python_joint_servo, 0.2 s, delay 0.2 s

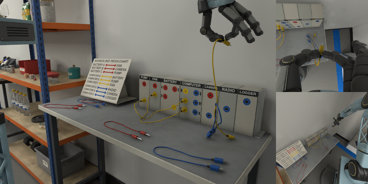R joints 77 38 10 96 -5 24 56, 356 -755 407, 19 -34 -92, -55 -82 19, 5, tips 0 -18 160, 30 96 176, 0 10 161, -30 95 176. Torso joints 791. Base. Camera -469 -713 412, 92 31 -24, 32 -95 -1
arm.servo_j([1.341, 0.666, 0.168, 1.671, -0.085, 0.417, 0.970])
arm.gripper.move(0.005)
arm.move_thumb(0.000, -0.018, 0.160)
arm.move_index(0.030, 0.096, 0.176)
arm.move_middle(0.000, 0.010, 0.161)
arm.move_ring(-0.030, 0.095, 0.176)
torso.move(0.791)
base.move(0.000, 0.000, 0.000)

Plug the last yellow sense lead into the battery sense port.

arm.servo_j([1.442, 0.534, 0.274, 1.719, -0.045, 0.530, 0.807])
arm.gripper.move(0.000)
arm.move_thumb(0.000, 0.005, 0.143)
arm.move_middle(0.000, -0.022, 0.134)
